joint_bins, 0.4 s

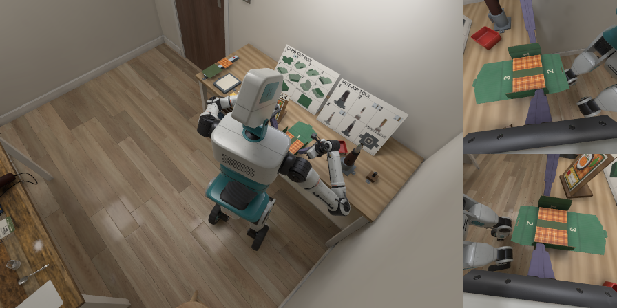R joints 2 51 -3 132 -102 87 -32, 348 -197 62, 15 51 -84, 96 -30 -1, 0. L joints 55 27 -59 100 -95 83 -45, 406 -11 65, -17 -52 -84, -95 30 1, 0. Torso joints 316. Base. Camera -552 -260 1365, 44 27 -85, 51 -86 -1

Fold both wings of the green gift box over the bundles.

187 115 80 126 112 163 164 0 148 106 115 125 114 144 155 0 128 128 128 128
